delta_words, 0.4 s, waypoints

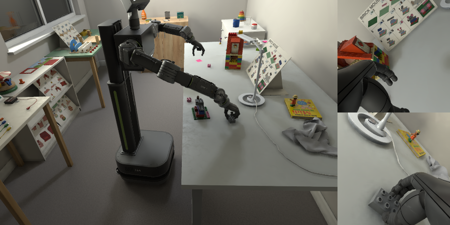R 313 766 1081, 0 100 0, 99 0 12, 26, tips 13 22 104, 20 60 105, 6 61 105, -8 34 52, -17 33 47. L 196 619 1760, 0 100 0, -100 0 2, 52, tips 13 -7 104, 20 -71 105, 6 -72 105, -8 -34 55, -18 -33 50. Base. Camera 1527, -3 55 84, 100 6 0

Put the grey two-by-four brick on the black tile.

R up 10 close 15t501518494i499490497m499491497r500500497l500500497 L right 0 open 1t500500500i500499500r500500500l500500500 B500500500
